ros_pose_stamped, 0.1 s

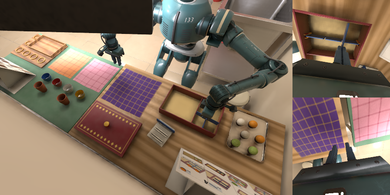R 382 -265 122, 0 0 -100, 0 -100 0, 26. L 441 333 70, 0 0 -100, 100 -6 0, 2. Base. Camera 860 268 785, -44 -31 -85, -51 86 -5
right_pose: {position: {x: 0.3820, y: -0.2652, z: 0.1217}, orientation: {x: 1.000, y: 0.000, z: 0.000, w: 0.001}}
right_gripper: {position: 0.0262}
left_pose: {position: {x: 0.4408, y: 0.3333, z: 0.0704}, orientation: {x: -0.727, y: -0.687, z: 0.000, w: 0.002}}
left_gripper: {position: 0.0021}
base: {forward: 0.0000, left: 0.0000, turn_left: 0.000}

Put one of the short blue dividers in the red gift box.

left_pose: {position: {x: 0.4417, y: 0.3336, z: 0.0669}, orientation: {x: -0.706, y: -0.708, z: 0.000, w: 0.002}}
left_gripper: {position: 0.0000}
